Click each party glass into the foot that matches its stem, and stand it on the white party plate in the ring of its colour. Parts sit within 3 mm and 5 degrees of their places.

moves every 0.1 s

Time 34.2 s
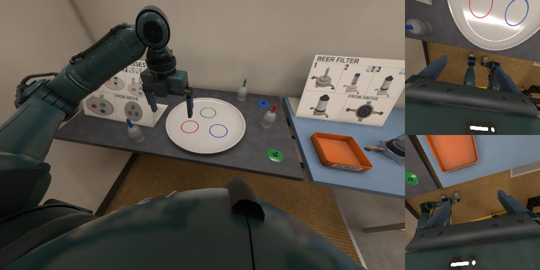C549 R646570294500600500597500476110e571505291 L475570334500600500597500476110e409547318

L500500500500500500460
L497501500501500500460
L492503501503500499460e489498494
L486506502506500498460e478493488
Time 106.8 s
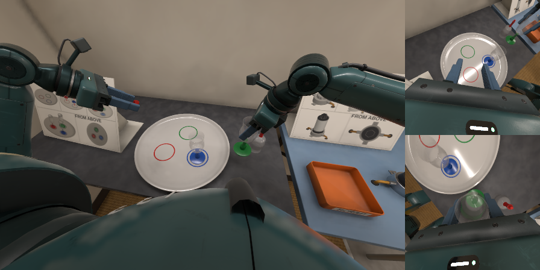C549 R533581326471594518555501583053e612537274 L448561336563567539553499415044e385580274

R484498537501503500500
R483499536501504500500
R482499532500504500500
R480500528500504500500
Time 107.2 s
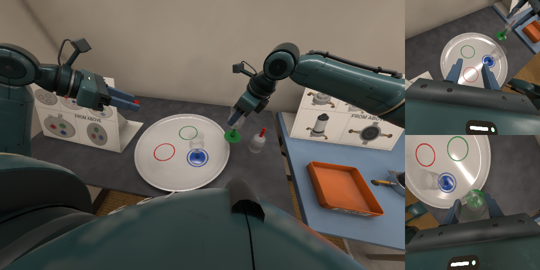C549 R526581340472594519559501581053e602537284 L448561336563567539553499415044e385580274

R477500524501503500500e474494518
R474500520501503500500e473495516
R471500518501503500500
R469503517
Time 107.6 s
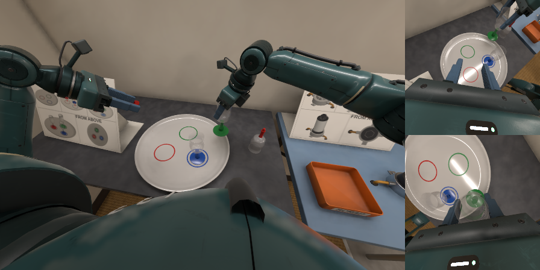C549 R514582349473594521562500578053e590536291 L448562336563567539553499415044e385581274

R466505517500502500500
R463506516500502500500
R462507516501502500500
R463509515501502500500
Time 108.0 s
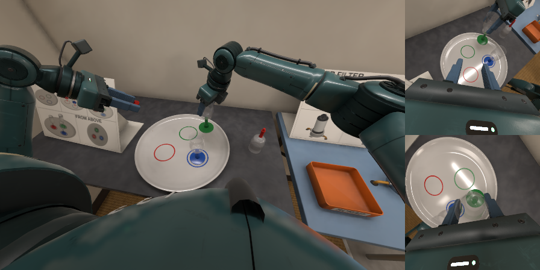C549 R499584356474594522564500576053e574537297 L449562336563567539553499415044e385581274

R466509514500502500500
R468509512500502500500e464501504
R472511510e468502502
R475514508501501500500e472505500
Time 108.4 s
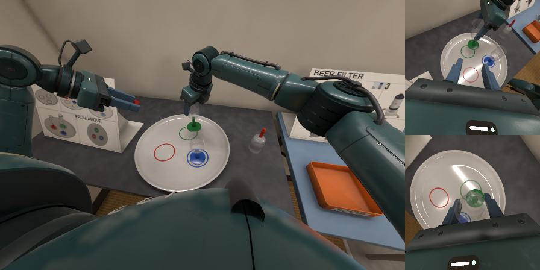C549 R486589361475594522566500575053e558539299 L448562336563567539553499415044e385581274

R480518505e476507500
R484520503
R490518501
R494514500
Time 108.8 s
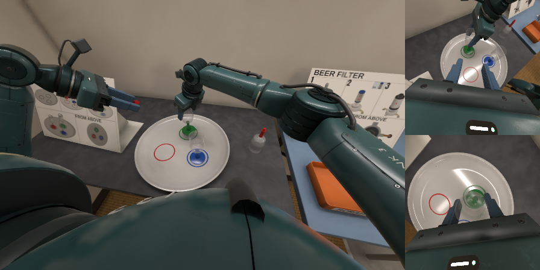C549 R480596362475594522566500575053e550542299 L448562336563567539553499415044e385581274

R498507500
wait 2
R500500500
R499502500
R499504500
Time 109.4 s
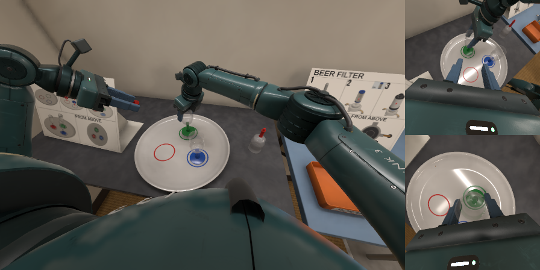C549 R480597362475594522566500575053e549543299 L448562336563567539553499415044e385581274

R499505500
R499505500
R499505499
R499505500
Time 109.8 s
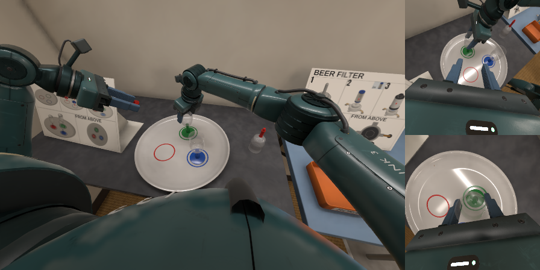C549 R479600362475594522566500575053e549544299 L448562336563567539553499415044e385581274

R499504500
hold
R500500500
hold
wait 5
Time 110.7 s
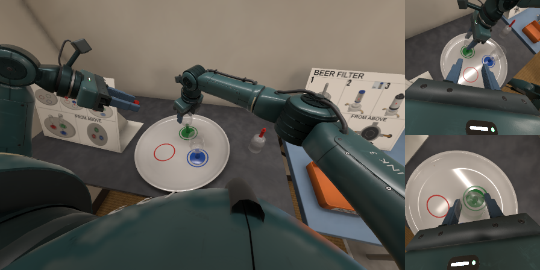C549 R479600362475594522566500575053e548544299 L448562336563567539553499415044e385581274

R501500499
hold
hold
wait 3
R500500500500500500535
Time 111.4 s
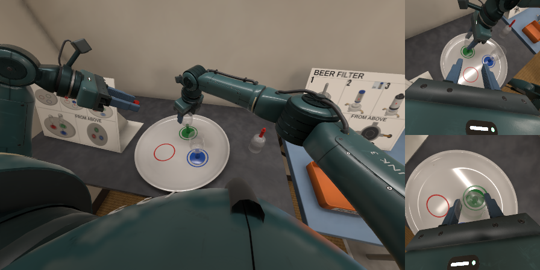C549 R480600362475594522566500575053e549544299 L448562336563567539553499415044e385581274

hold
hold
hold
hold
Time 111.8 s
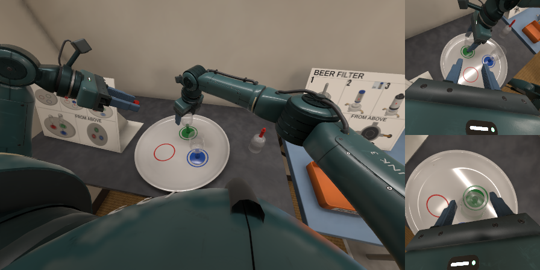C549 R480600362475594522566500575081e549544299 L448562336563567539553499415044e385581274

hold
hold
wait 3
R500498500 L500498500
R500492500e500493500 L500492500e500492500
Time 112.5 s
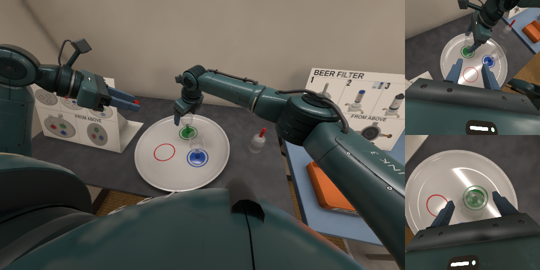C549 R480600362475594522566500575088e549544299 L448561336563567539553499415044e385581274

R500484500e500484500 L500485500e500484499
R500477500e501478500 L500478500e500478500
R500473500e501476500 L500473500e499475503
R500474500e501476500 L500473500e498474503
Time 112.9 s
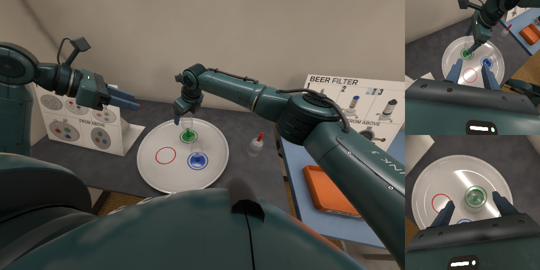C549 R480599362475594522566500575088e549543299 L448561336563567539553499415044e385579275

R500478500e500478500 L500477500e499477501
R500480500e500479500 L500479500e500479500
R500479500e500479500 L500480500e501480500
R500479500e500479500 L500480500e501480500
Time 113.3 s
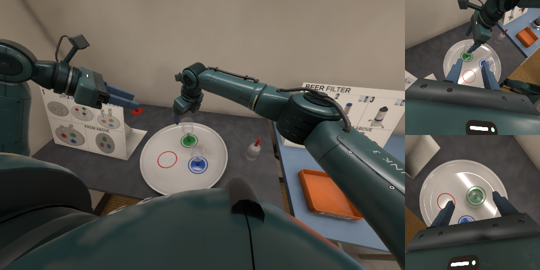C549 R480598362475594522566500575088e549544299 L448560336563567538553499415044e384579275

R500480500e500480500 L500480500e500480499
R500484500e500482500 L500484500e501482497
R500492500e500488500 L500491500e502489496
hold
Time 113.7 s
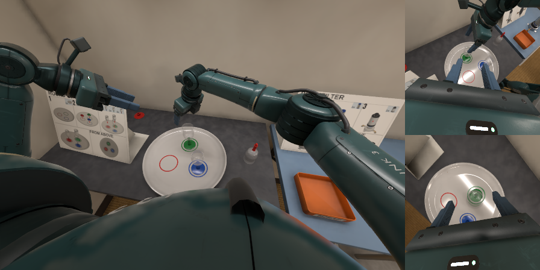C549 R480600362475594523567500575088e549544299 L448561336563567539553499415044e385580274

hold
hold
hold
R504498498499501502500
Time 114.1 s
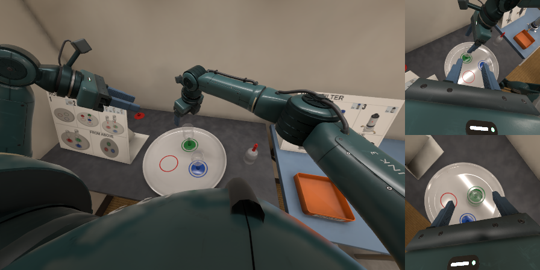C549 R480600362475594522566500575088e549545299 L448562336563567539553499415044e385581274

R509496496499503503500
R516494494499505504500
R521492490498506505500
R527491487497507507500
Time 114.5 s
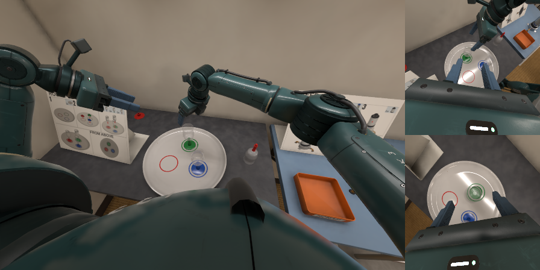C549 R485598359471593523571505570088e560545299 L448562336563567539553499415044e385581274

R531490485496508509500
R532489484496509510500e549502490
R532489485496509509500e546502487
R532488485497508509500e543503485
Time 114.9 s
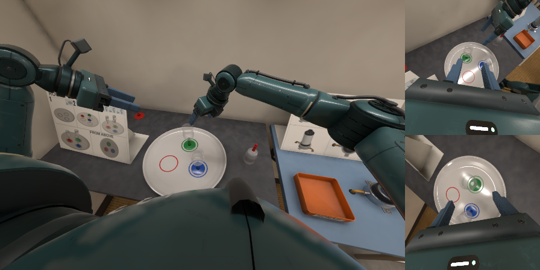C549 R498593353461589523578518560088e579546295 L448562336563567539553499415044e385581274

R532489485496508509500e542503482
R532490485496509509500
R532490484496509509500
R532490484496509509500
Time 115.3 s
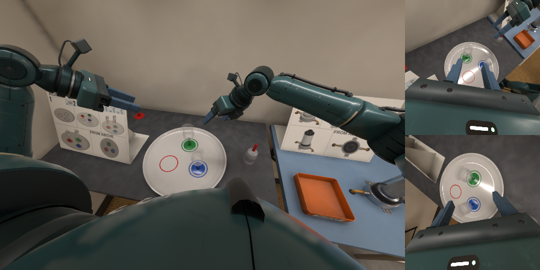C549 R512589346453585524581531549088e597548286 L448562336563567539553499415044e385581274

R532488484497509509500 L501500500
R532488485497508509500 L507500498
R532488486496508509500 L515500496
R531487487496509510500 L525501494
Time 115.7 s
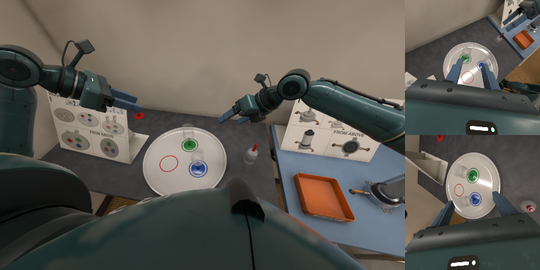C549 R525584339445579527582544537088e611549274 L452562335563567538553499415044e385580275

R531487486496509510500e527498468 L533503492500499501500
R533488486496509509500 L540505491
R534488486497509509500 L545507492500499500500e509496523
R533488485497509509500 L547508492e517500528
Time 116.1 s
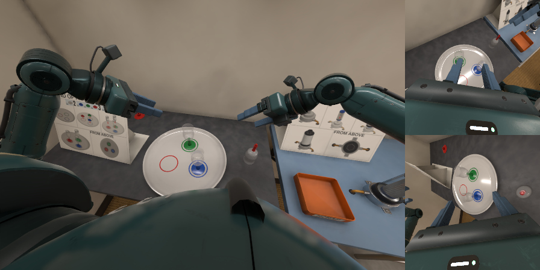C549 R539579333439573531579557523088e621549260 L467564332562568539554500416044e387578282

R533487486497508509500 L548508492500499500500e524503533
R532487485496508509500 L547509492e531507532
R532488485496509509500 L545510492e536510529
R532488486496509509500 L543511492499499500500e538512525
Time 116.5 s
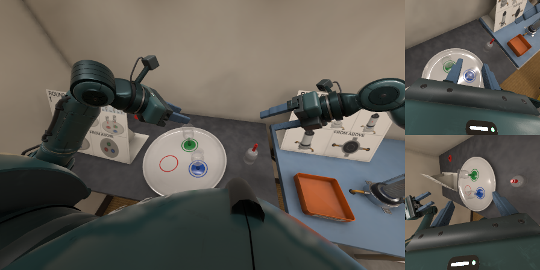C549 R551574328434566535574567512088e628547244 L485567328561568540555500416044e399580294

R533488486497509509500 L541513492e539512521
R534488486497509509500 L540514494500499501500e538512516
R532488486497508509500 L538515495e537512512
R528490487497507508500 L537516496e534511508
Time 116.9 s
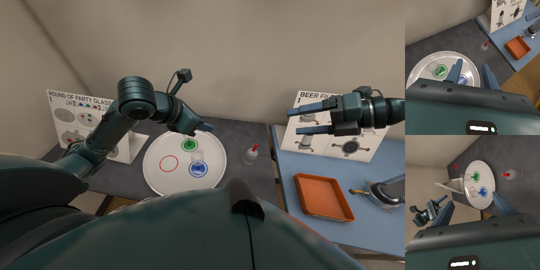C549 R566568321431558542564577498088e632544228 L504574325560569541556500417044e415586302

R523492490497506507500 L536518496499499500500
R518494493498505505500 L535519497
R513496496499503503500 L533519497500499500500
R507498498499502502500 L531520498500499501500
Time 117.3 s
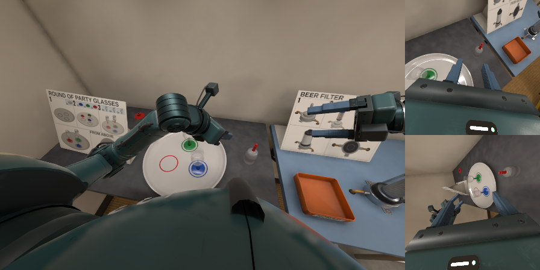C549 R574565317429554546557582492088e632541220 L519582324559570541557500418044e428590303

R502500499 L530521498
L529521499500499500500
L527521499500499500500
L526521500
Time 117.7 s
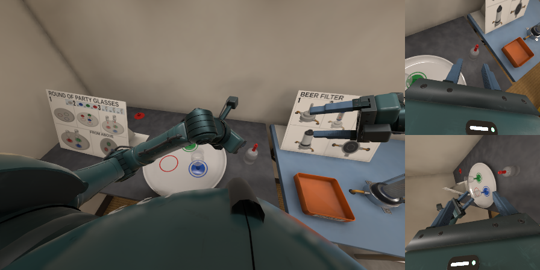C549 R575565317429554546556582491088e632541219 L531590323558570542559500419044e437593301

L525522501
L524523503500499500500
L523524505
L522526509
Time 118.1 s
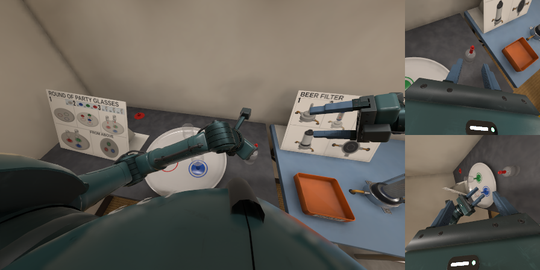C549 R575565317429554546556582491088e632541219 L540599324557571542559500419044e443596298

L522528513
L519527515
L514524514
L510518511
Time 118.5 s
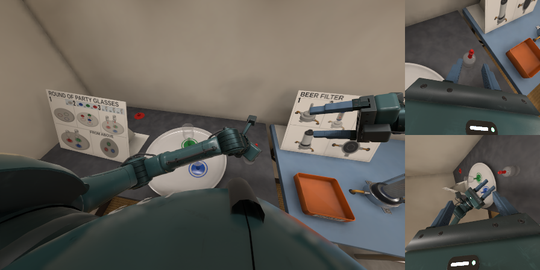C549 R575565317429554546556582491088e632541219 L549611330557571542559500420044e448597297

L507513508
L504507505
hold
hold
